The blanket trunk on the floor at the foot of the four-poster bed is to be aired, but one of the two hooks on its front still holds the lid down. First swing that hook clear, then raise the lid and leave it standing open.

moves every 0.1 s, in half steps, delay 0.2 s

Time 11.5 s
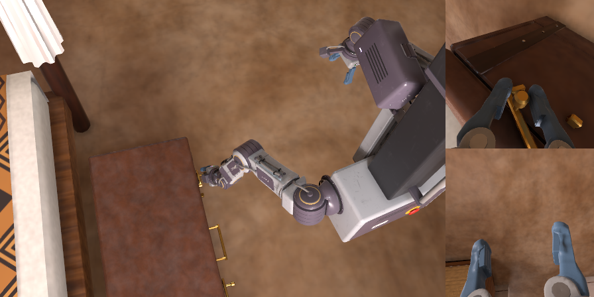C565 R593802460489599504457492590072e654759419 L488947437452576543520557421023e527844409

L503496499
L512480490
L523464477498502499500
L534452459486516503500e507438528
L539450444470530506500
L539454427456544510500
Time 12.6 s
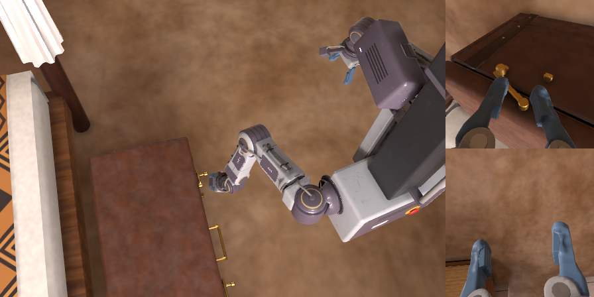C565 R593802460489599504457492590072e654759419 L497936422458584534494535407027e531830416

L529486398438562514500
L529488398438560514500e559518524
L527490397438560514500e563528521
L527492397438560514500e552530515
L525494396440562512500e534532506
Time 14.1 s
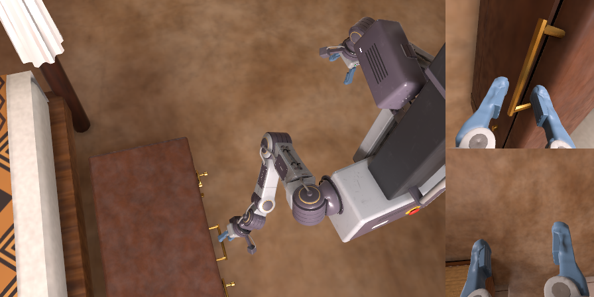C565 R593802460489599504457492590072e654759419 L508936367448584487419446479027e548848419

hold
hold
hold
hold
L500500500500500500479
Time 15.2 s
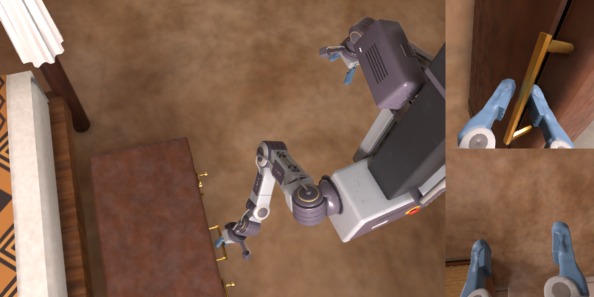C565 R593802460489599504457492590072e654759419 L504943364447584487419445480008e546854415

L497474501501500498500
L494444500502500494500
L486410497502500490500
L477376494502500490500
L465354491502500488500
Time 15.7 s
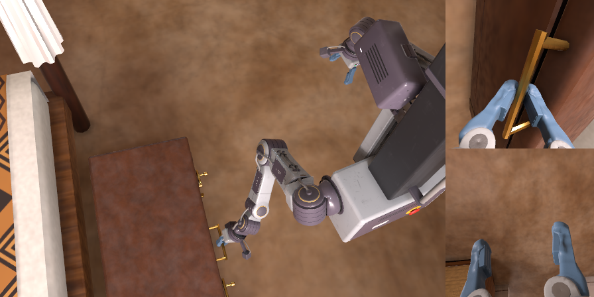C565 R593802460489599504457492590072e654759419 L505940364449585487418447479006e545852416

L455348488502500490500
L443346486503500491497
L435348485503500492504
L426350482504502495500
L418354481503502497500e448366451
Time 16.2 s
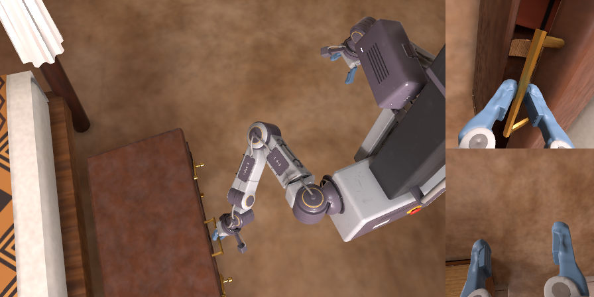C565 R594802460489599504457492590072e654759419 L501914363458590488413456478008e536831419

L410358478503502497500e465378451
L403360475e480394455
L394364474
L389366472
L383372470
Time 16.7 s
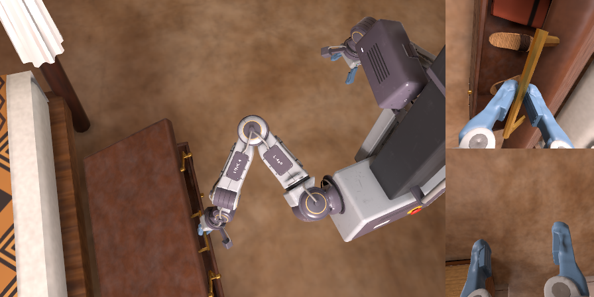C565 R594802460489599504457492590072e654759419 L488888360462592490411461477006e526806411

L377380468498500506500
L370386466497500509500
L364390463496500511500
L358396463497500514500
L359404461497500514500
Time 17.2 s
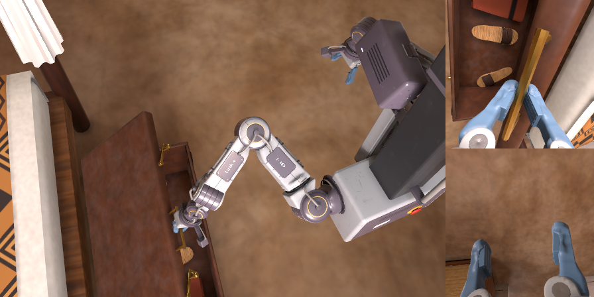C565 R594802460489599504457492590072e654759419 L469866356462592490411460477005e524793402

L354412462496500516500
L355418460496500518500
L352426461495500519500
L352434461494500521515
L358444463494500521503
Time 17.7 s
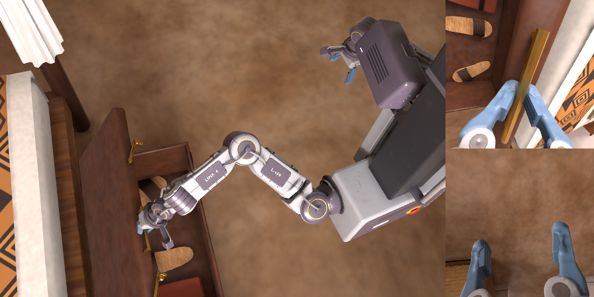C565 R593802460489599504457492590072e654759419 L444850349455588489414453478003e517788388

L368454465495500519500
L385466471496500518500
L401474475496500518500
L418480479
L434480482500500513500
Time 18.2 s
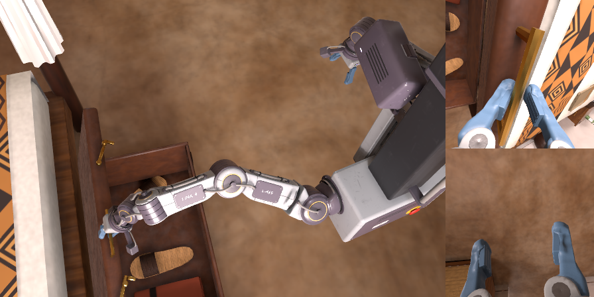C565 R593802460489599504457492590072e654759419 L420842343446583486420444480008e508793368

L455486488
hold
hold
L492492497
L494492498499500502500
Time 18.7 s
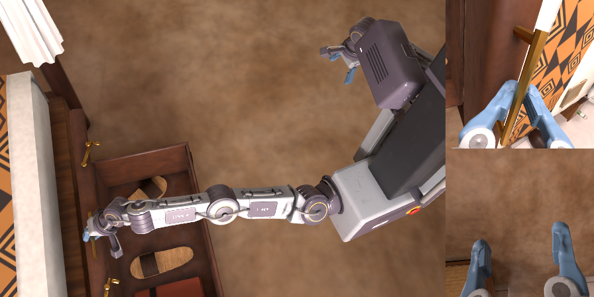C565 R593802460489599504457492590072e654759419 L410840341441579485423439481004e504803354

hold
hold
L496494499500500500524
hold
hold
hold
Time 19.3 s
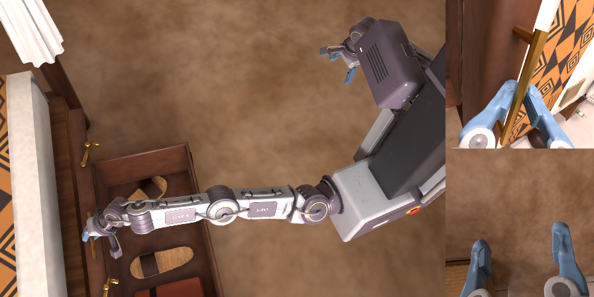C565 R593802460489599504457492590072e654759419 L410840341441579485423439481005e504804354

hold
hold
L504498501
L513484505
L527464508
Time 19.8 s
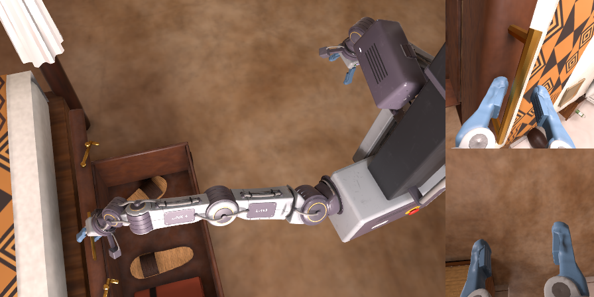C565 R593802460489599504457492590072e654759419 L410839341441579485423439481029e504804354

L549444511499500502500
L569430516
L589428519499500504500
L600436524498500506500e557434629
L604454525497500508500
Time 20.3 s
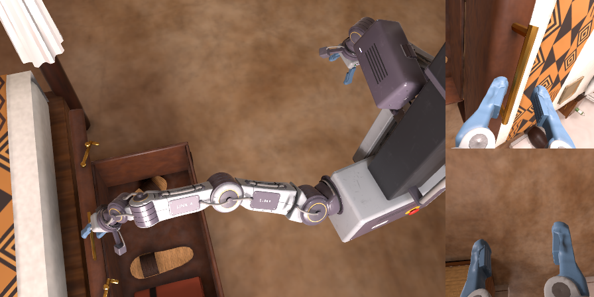C565 R593802460489599504457492590072e654759419 L417831343440578485424438481029e509790366

L603470527499498508500
L593484525
L580492520499498504500
L555498513499500502500
hold
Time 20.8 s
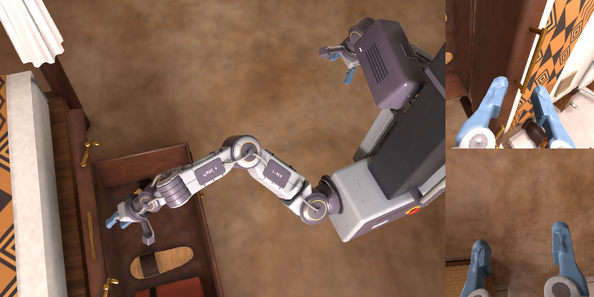C565 R593802460489599504457492590072e654759419 L434823347436575484427434482029e518784386

hold
hold
hold
hold
hold
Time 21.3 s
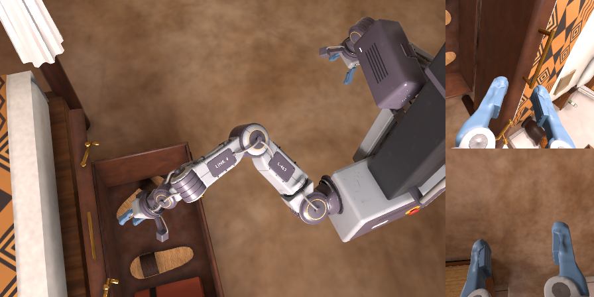C565 R593802460489599504457492590072e654759419 L441823348435574484428433482029e522784392

hold
hold
hold
hold
hold
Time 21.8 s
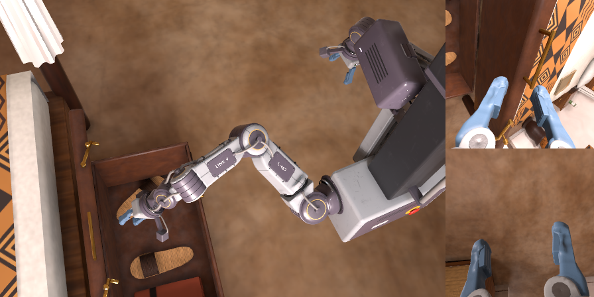C565 R593802460489599504457492590072e654759419 L441823348435574484428433482029e522784392

hold
hold
hold
hold
hold
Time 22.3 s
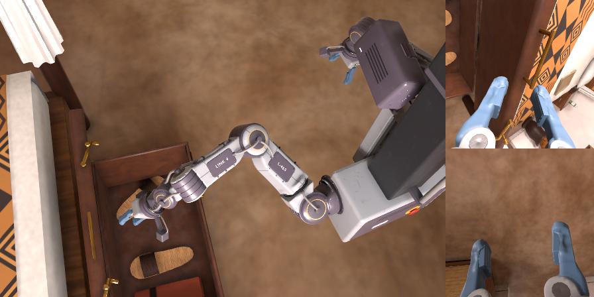C565 R593802460489599504457492590072e654759419 L441823348435574484428433482029e522784392

done
